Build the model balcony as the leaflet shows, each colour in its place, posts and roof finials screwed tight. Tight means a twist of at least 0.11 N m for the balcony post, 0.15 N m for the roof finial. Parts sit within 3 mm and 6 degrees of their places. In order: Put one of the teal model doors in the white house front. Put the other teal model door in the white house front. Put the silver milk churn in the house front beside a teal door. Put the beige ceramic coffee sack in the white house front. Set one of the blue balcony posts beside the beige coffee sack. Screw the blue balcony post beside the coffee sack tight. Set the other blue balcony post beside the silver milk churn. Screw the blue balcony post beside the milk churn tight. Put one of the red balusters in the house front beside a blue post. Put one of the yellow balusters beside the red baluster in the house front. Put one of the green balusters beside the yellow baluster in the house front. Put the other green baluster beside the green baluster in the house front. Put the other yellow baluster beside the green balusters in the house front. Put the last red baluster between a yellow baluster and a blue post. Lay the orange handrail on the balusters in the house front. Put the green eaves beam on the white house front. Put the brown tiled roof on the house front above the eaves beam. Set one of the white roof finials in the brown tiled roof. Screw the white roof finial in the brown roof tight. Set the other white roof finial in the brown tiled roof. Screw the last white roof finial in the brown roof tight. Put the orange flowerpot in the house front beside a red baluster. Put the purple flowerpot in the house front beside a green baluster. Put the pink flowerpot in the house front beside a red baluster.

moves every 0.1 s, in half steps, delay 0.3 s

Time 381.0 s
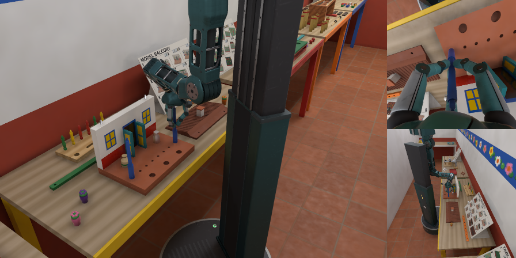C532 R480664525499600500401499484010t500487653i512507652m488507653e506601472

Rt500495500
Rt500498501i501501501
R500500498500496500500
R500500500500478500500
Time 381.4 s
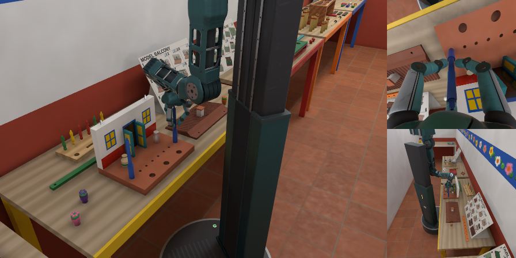C532 R480664525499600500401499484018t500483652i515508651m485509652e506601472

R502500500500458500500
R502500500500438500500
R500500498500422500500
R500498500500416500500
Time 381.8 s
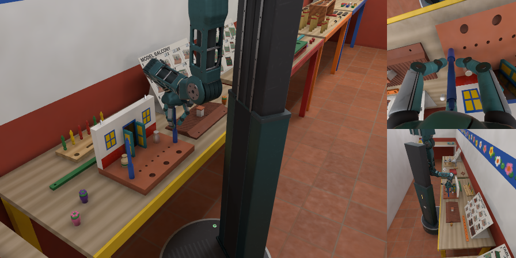C532 R480664525499600500404499472021t500481653i516509652m484509652e507601471

R500498500500416502500
R500500500500418502500
R502500500502416500500
R502500500502416500500
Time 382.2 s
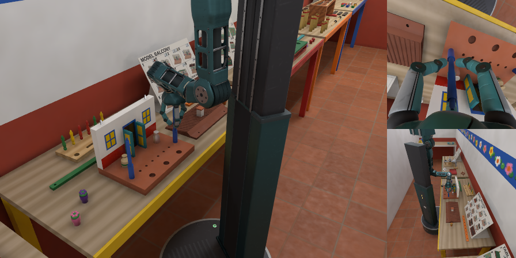C532 R480664525500600498429499430021t500481653i516509652m484510652e512601465

R500500498500418502500
R500500500500430502500
R500500502502446500500
R500500502502470500500
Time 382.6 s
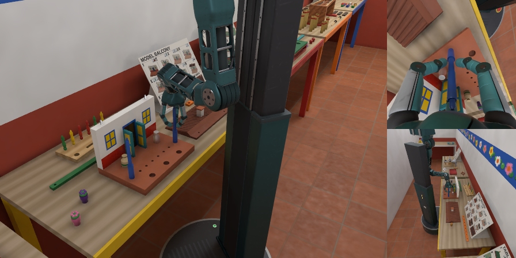C532 R480664525500600498492498400021t500481653i516509652m484510652e518599457

hold
hold
Rt500503500i498499500m502499500
Rt500506500i496498500m504498500
